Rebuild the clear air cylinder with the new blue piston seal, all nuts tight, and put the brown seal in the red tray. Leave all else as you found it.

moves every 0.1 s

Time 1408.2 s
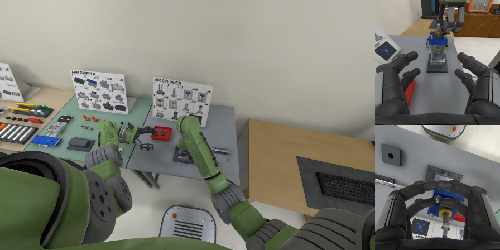C554 R502671329501600500401501487000t518494630i518506630m482511630r482488631e537632264 L453668348595526485485500401073t518544647i518456647m482457647r482544646e428616297

Rt500505496m500490494r500512494
Rt500506496i500491494m500489494
R500500498499499500500i500490494m500488493r500513493
Rt500507496i500489493m500487493r500514493
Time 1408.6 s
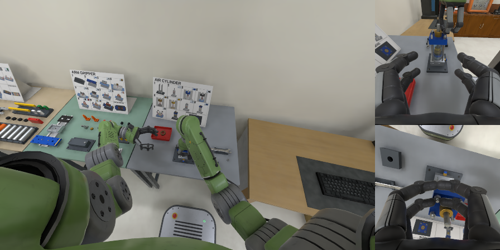C554 R502671329500600500401500490000t518494630i518506630m482511630r482488631e537632264 L453668348595526485485500401073t518544647i518456647m482457647r482544646e427616297

Rt500507495i500488493m500487492r500515492
Rt500508495i500488492m500486492r500516491
Rt500506495i500490493m500487492r500514492
Rt500500498i500498497m500494496r500507496
Rt500492500i500507500m500501499r500500499
Rt500490501i500510501m500504500r500497500
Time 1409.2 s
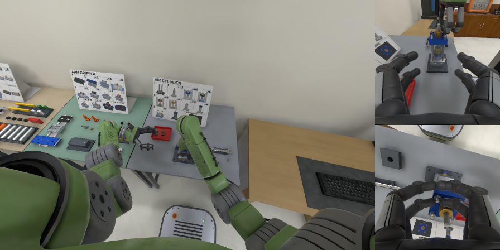C554 R502671329500600500401500490002t518490629i518508629m482511630r482487630e537632264 L453668348595526485485500401073t518544647i518456647m482457647r482544646e428616297

Rt500492502i500509502m500505501r500496500
Rm500504501
R501500499
hold
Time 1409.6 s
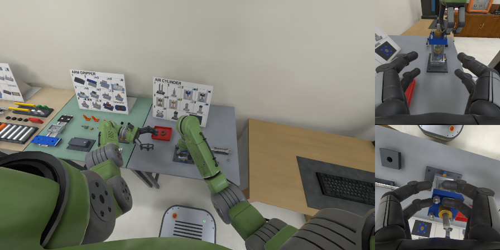C554 R502671329500600500401500489015t518484631i518515630m482516631r482484630e537632264 L453668348595526485485500401073t518544647i518456647m482457647r482544646e428616297

R503499500500489500500r500501500
R506499500500471500500
R507499501500457500500
R507500502500452500500
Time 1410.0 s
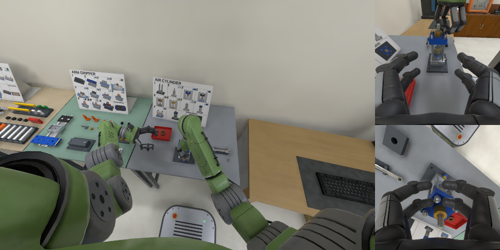C554 R504671330500600500415500448015t518484631i518515630m482516631r482485630e537631264 L453668348595526485485500401073t518544647i518456647m482457647r482544646e428616297

R507500504500451500500
R506499505500452500500
R504499504500462500500
R503500501501480500500
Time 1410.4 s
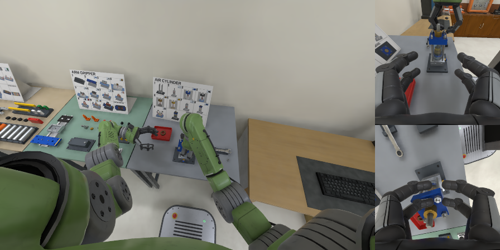C554 R506671332501600499459500409015t518484631i518515630m482516631r482485630e538628265 L453668348595526485485500401073t518544647i518456647m482457647r482544646e428616297

hold
hold
hold
R500499499t500505500i500495500m500495500r500505500
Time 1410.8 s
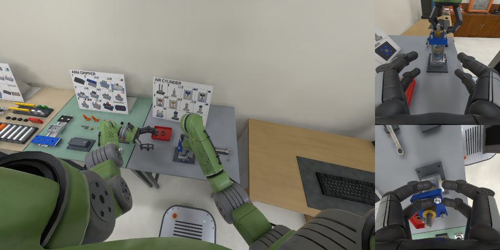C554 R506671332501600500460500408015t518484631i518515630m482516631r482485630e538628264 L453668348595526485485500401073t518544647i518456647m482457647r482544646e428616297

hold
Rt500505500i500495500m500495500
Rt500504500i500495500m500499500r500499500
Rt500503500i500495500r500499500
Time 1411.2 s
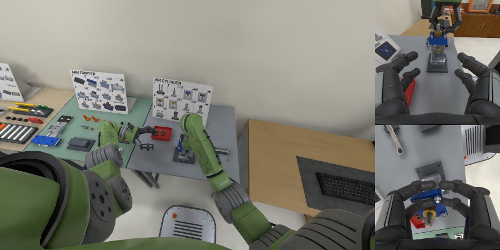C554 R506671332500600500460500408002t518491631i518509631m482513631r482487631e538628264 L453668348595526485485500401073t518544647i518456647m482457647r482544646e428616297

Rt500504500i500495500m500500499
Rt500504500i500496500
Rt500500499i500499499m500499499r500501499
Rt500502497i500495496m500493497r500506497
hold
Rt500503498i500495497r500506498
hold
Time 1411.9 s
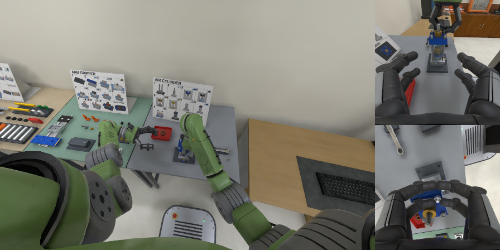C554 R506671332500600500460500408000t518493630i518505629m482512630r482488630e538628264 L453668348595526485485500401073t518544647i518456647m482457647r482544646e428616297

R500500498500510500500
R499500495500529500500
R497500493500543500500
R495500494500548500500
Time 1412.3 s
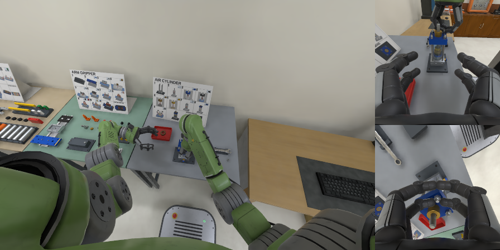C554 R505671331501600500431501427000t518493630i518505629m482512630r482488630e538630264 L453668348595526485485500401073t518544647i518456647m482457647r482544646e428616297

R494500494500549500500i500495498m500494497r500506497
R494500495500549501500m500493497r500507497
R495500496500538501500t500504498i500494497m500492496r500508496
R497500497499519500500i500493496m500491496r500509496
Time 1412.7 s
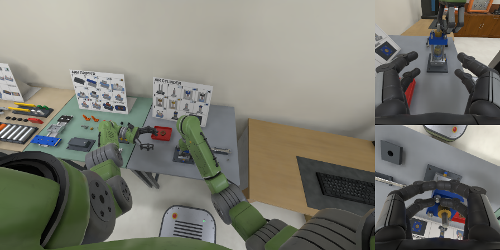C554 R502671329500600500401500484000t518493630i518505630m482511630r482487631e537632264 L453668348595526485485500401073t518544647i518456647m482457647r482544646e428616297

Rt500505497i500492495m500491495r500510495
R500500498500500500500t500505497m500490495
Rt500506497i500491495m500489494r500512494
Rt500506496i500490494m500489493r500513493
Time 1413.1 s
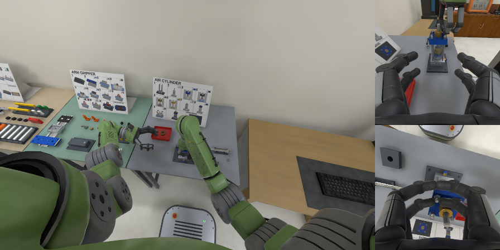C554 R502671329501600500401501489000t518493630i518504630m482511631r482487631e536632264 L453668348595526485485500401073t518544647i518456647m482457647r482544646e428616297

Rt500505497i500492495m500490494r500511494
Rt500499499i500500498m500496497r500506497
Rt500493500i500508500m500502499r500500499
Rt500491501i500511501m500505500r500498500
Rt500493501m500506501r500497500
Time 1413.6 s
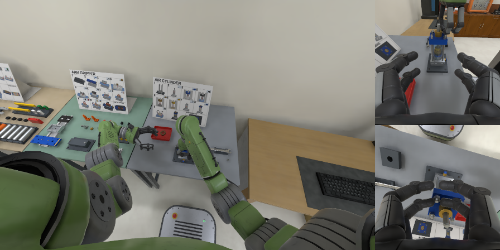C554 R502671329501600500401501489006t518488630i518510629m482512630r482486630e536632264 L453668348595526485485500401073t518544647i518456647m482457647r482544646e428616297

R501500498m500504501
hold
hold
R503499500500490501500
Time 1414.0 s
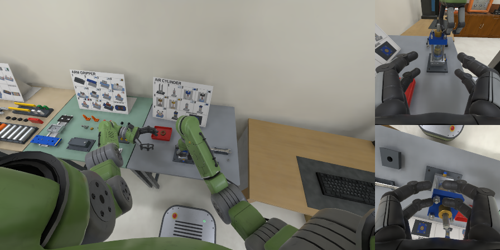C554 R502671329501600500401501489015t518484630i518515630m482516631r482484630e537632264 L453668348595526485485500401073t518544647i518456647m482457647r482544646e428616297

R506499501500471501500
R507499501500457500500r500501500
R507499502500452500500
R506499503500452500500
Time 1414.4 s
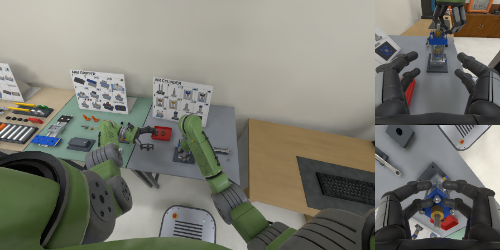C554 R504671330500600499425500434015t518484630i518516630m482516631r482485630e538630264 L453668348595526485485500401073t518544647i518456647m482457647r482544646e428616297

R506499505500452500500
R505499504500462500500
R503499502501480500500
hold
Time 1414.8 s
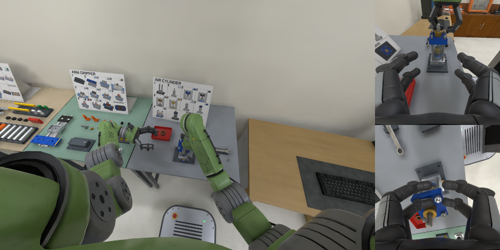C554 R506671332500600500460500408015t518484630i518516630m482516631r482485630e538628265 L453668348595526485485500401073t518544647i518456647m482457647r482544646e428616297

hold
hold
Rt500505500i500495500m500495500r500505500
R501500499
Ri500495500m500495500r500505500
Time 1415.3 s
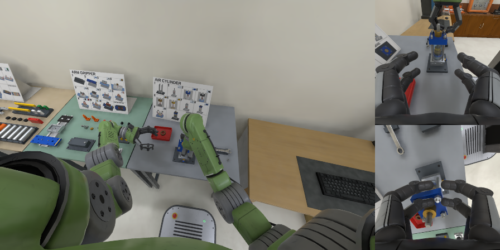C554 R506671332500600500460500408009t518488630i518513631m482513631r482488631e538628264 L453668348595526485485500401073t518544647i518456647m482457647r482544646e428616297

Rt500504500i500495500m500499500r500499500
Ri500495500r500499500
Rt500503500i500495500m500500499
Rt500504500i500496500
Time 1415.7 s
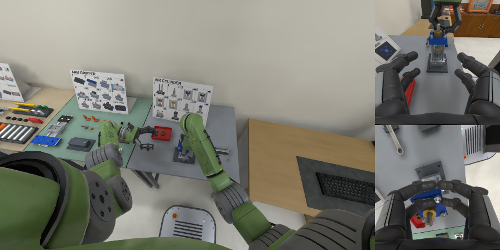C554 R506671332500600500460500408000t518492631i518507631m482513631r482487631e538628265 L453668348595526485485500401073t518544647i518456647m482457647r482544646e428616297

Rt500504500i500497500
Rt500499499i500499499m500499499r500501499
Rt500501497i500494496m500494497r500506497
hold
Rt500503498m500494498r500506498
Rt500503499
hold
R500500497500510500500
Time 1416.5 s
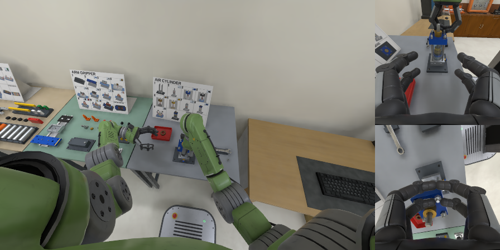C554 R506671332500600500460500408000t518492630i518505630m482512630r482488630e538628265 L453668348595526485485500401073t518544647i518456647m482457647r482544646e428616297

R498500494500529500500
R497500493500543500500
R495500493500548500500
R495500494499549500500t500503498i500495497m500494497r500507497
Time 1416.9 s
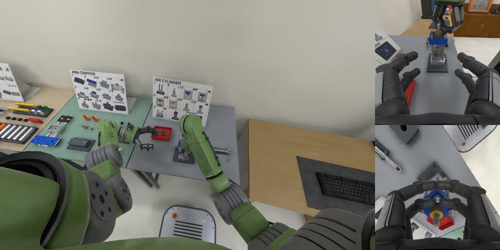C554 R504671330500600501420501441000t518493630i518505630m482512630r482488631e538630264 L453668348595526485485500401073t518544647i518456647m482457647r482544646e428616297

R494500495499549500500t500504498i500494496m500493496r500508496
R495500496500538500500i500493496m500492496
R497500497500519500500t500505498i500492496r500509495
R500500497500505501500t500505497i500491495m500491495r500510494
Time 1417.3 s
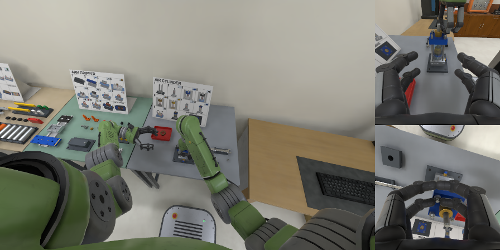C554 R502671329501600500401501489000t518493630i518504630m482511630r482488631e537632264 L453668348595526485485500401073t518544647i518456647m482457647r482544646e428616297

Rt500506497m500490495r500511494
Rt500506496i500490494m500489494r500512493
Rt500507496i500489493m500488493r500513493
Rt500505496i500491494m500490494r500511494
Rt500500499i500499498m500495497r500506497
Rt500494500i500508500m500502499r500499499
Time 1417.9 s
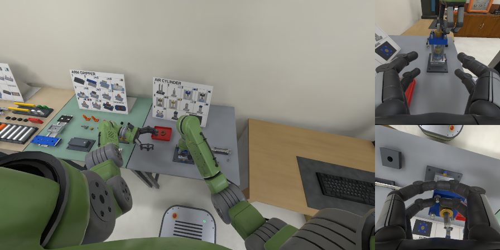C554 R502671329500600500401500489000t518492630i518505630m482511630r482488631e537632264 L453668348595526485485500401073t518544647i518456647m482457647r482544646e428616297

Rt500492501i500511501m500504500r500497500
Rm500505500r500496500
Ri500506501m500503501
hold
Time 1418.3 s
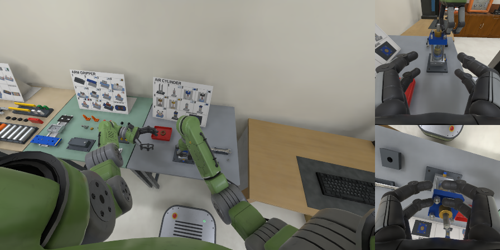C554 R502671329500600500401500489014t518485631i518515631m482516630r482484630e537632264 L453668348595526485485500401073t518544647i518456647m482457647r482544646e428616297

hold
R502500500500490500500r500501500
R505500501500471500500r500501500
R508499501500457500500
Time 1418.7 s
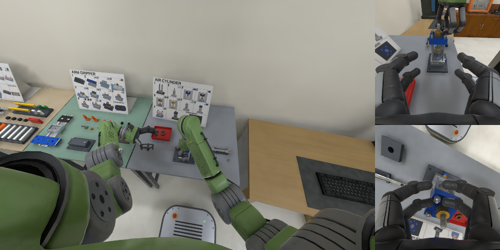C554 R503671329500600500407500463015t518485631i518515631m482516631r482485630e537632264 L453668348595526485485500401073t518544647i518456647m482457647r482544646e428616297

R508499502500452500500
R506499503500451500500
R505499504500451500500
R504499504501462500500
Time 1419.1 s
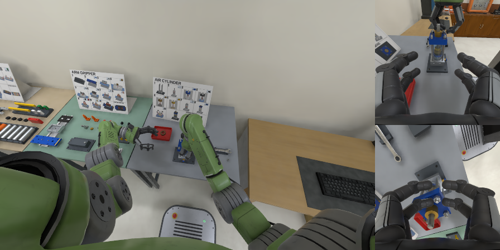C554 R506671331500600499451500413015t518485631i518515631m482516631r482485630e538629264 L453668348595526485485500401073t518544647i518456647m482457647r482544646e428616297

R503499502501481500500
hold
hold
R500500498500500500500
Rt500505500i500495500m500495500r500505500
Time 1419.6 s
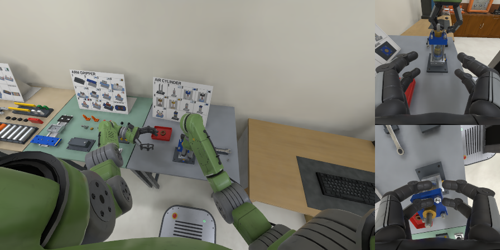C554 R506671332501600500460500408015t518485631i518515631m482516631r482485630e538629264 L453668348595526485485500401073t518544647i518456647m482457647r482544646e428616297

hold
Ri500495500m500495500r500505500
R501499499t500504500i500495500m500495500r500499500
Ri500495500m500500499
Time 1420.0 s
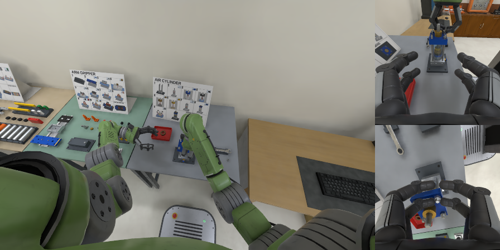C554 R506671332500600500460500408004t518490631i518510631m482512631r482487631e538628264 L453668348595526485485500401073t518544647i518456647m482457647r482544646e428616297

Rt500504500i500495500m500500499
Rt500504500i500496500
Rt500499499i500499499m500499499r500502499
Rt500502497i500495496m500494497r500506497
Rr500506497
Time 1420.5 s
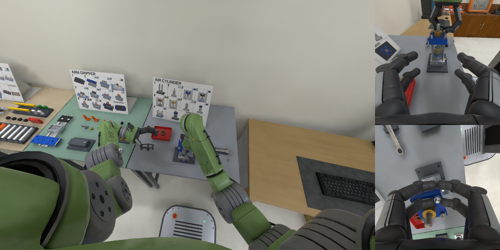C554 R506671332500600500460500408000t518493630i518506630m482511630r482487630e538628264 L453668348595526485485500401073t518544647i518456647m482457647r482544646e428616297

Rm500494498r500506498
Ri500496498m500494498
R500500498500510500500t500503499i500495498m500493497r500506497
R498501495500529500500
R496501494500543500500r500506497
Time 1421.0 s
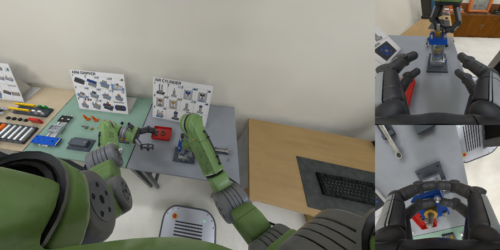C554 R505671331500600500445500417000t518493630i518505630m482511630r482487630e538629264 L453668348595526485485500401073t518544647i518456647m482457647r482544646e428616297

R495501494500549500500t500504498i500494496m500492496r500507496
R495501495500549500500i500493496m500491496r500508496
R494500496500549500500t500504497m500491495r500509495
R495500497500539500500t500505497i500492495m500490495r500510495
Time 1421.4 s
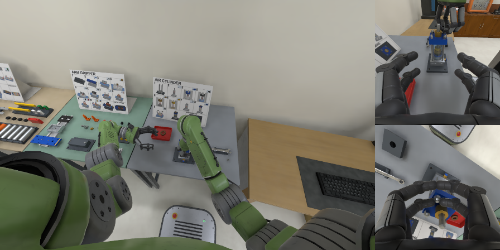C554 R503671330500600500404501471000t518493630i518505630m482511630r482487630e537632264 L453668348595526485485500401073t518544647i518456647m482457647r482544646e428616297

R497500498500520500500i500491495m500489495r500511495
R500500498t500506496i500490494m500489494r500512494
Rm500488493r500513493
Rt500507495i500489493m500487492
Rt500505496i500491494m500489493r500512493
Rt500500499i500499498m500495497r500507497
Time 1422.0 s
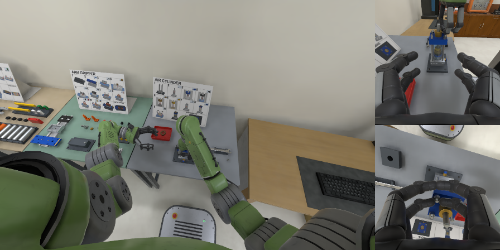C554 R502671329501600500401501488000t518493629i518504629m482511630r482487630e537632264 L453668348595526485485500401073t518544647i518456647m482457647r482544646e428616297

Rt500493500i500508500m500502499r500500499
Rt500492501i500511501m500505500r500498500
Rm500505500r500497500
Rm500504501r500497501
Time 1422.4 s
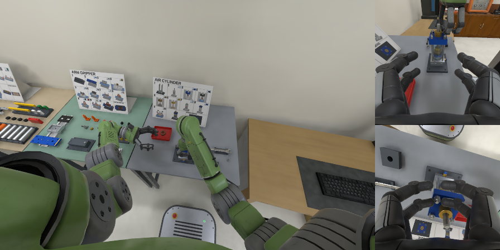C554 R502671329501600500401501488012t518485630i518514630m482515630r482485630e537632264 L453668348595526485485500401073t518544647i518456647m482457647r482544646e428616297

hold
hold
R502499500500490501500
R505499500500472500500
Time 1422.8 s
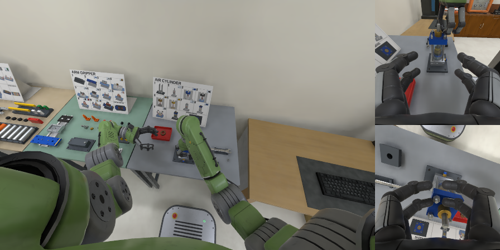C554 R502671329500600500402500478014t518485630i518515630m482516631r482484631e537632264 L453668348595526485485500401073t518544647i518456647m482457647r482544646e428616297

R508500501500457500500
R508500502500452500500
R507500504500452500500
R505499504500451500500
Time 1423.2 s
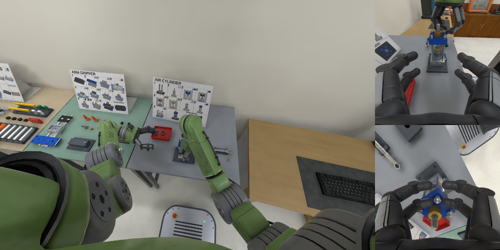C554 R505671331500600500438500422014t518485630i518515630m482516631r482484631e538630264 L453668348595526485485500401073t518544647i518456647m482457647r482544646e428616297

R504499504500461500500
R503499501500480500500
hold
hold
hold
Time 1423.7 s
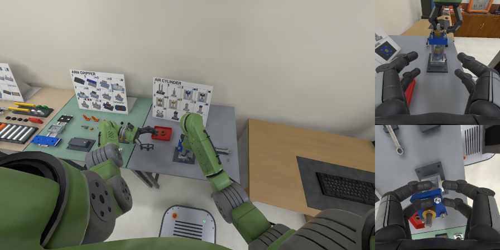C554 R506671332500600500461500408014t518485630i518515630m482516631r482484631e538629264 L453668348595526485485500401073t518544647i518456647m482457647r482544646e428616297

Rt500505500i500496500m500495500r500505500
hold
Rt500505500i500496500m500495500r500505500
Rt500503500i500495500m500495500r500500499
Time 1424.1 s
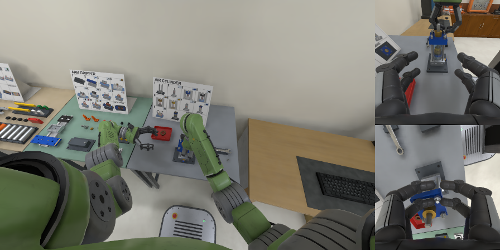C554 R506671332500600500460500408005t518490630i518511630m482512631r482487631e538629265 L453668348595526485485500401073t518544647i518456647m482457647r482544646e428616297

Rt500503500m500500499r500500499
Rt500503500i500495500m500500499
Rt500503500i500495500
Rt500504500
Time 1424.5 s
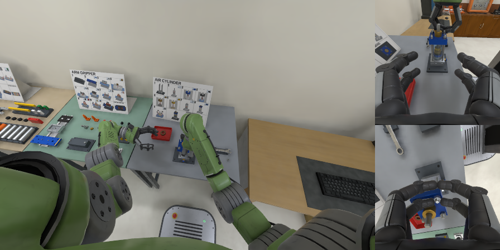C554 R506671332500600500460500408000t518493631i518507631m482512630r482487630e538629265 L453668348595526485485500401073t518544647i518456647m482457647r482544646e428616297

Rt500502498i500496497m500494497r500505497
hold
Rt500502498i500495497m500493498r500506498
Rr500506498
Rt500503498i500495497m500493497r500507497
Ri500494497
R500500498500511500500m500493496
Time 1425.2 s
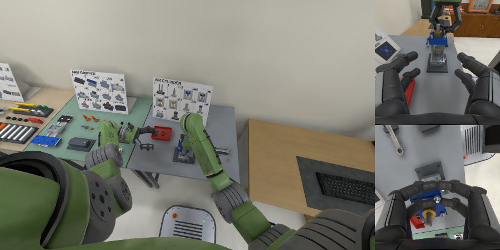C554 R506671332500600500460500408000t518494630i518506630m482511630r482487630e538629265 L453668348595526485485500401073t518544647i518456647m482457647r482544646e428616297

R498500496500529500500t500504498i500494497m500492496r500508497
R496500494500543500500i500493496m500491496r500509496
R495500494500548500500t500505497m500490495r500510495
R494500495500549500500t500505497i500492495m500489494r500511495
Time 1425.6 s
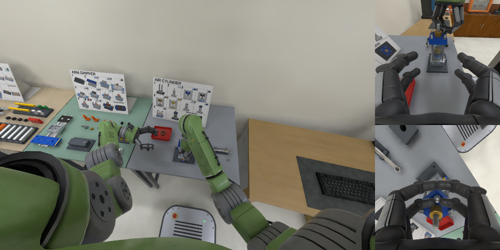C554 R504671330500600500425500434000t518494630i518505630m482511631r482487631e537631264 L453668348595526485485500401073t518544647i518456647m482457647r482544646e427616297

R494500496500549500500t500506497i500491495r500512494
R495500497500538500500t500506496i500490494m500488493
R497500497500520500500t500507496m500487493r500513493
Rt500507495i500489493m500486492r500514492
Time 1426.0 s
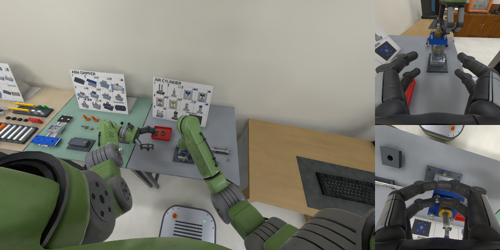C554 R502671329500600500401500489000t518494630i518505630m482511631r482487631e537633264 L453668348595526485485500401073t518544647i518456647m482457647r482544646e428616297

Ri500488492m500486491r500515491
Rt500508495i500487492m500485491r500516491
Rt500506496i500489493m500487492r500514492
Rt500500498i500498497m500494496r500508496
Rt500493500i500507500m500502499r500500499
Rt500491501i500511501m500505500r500498500
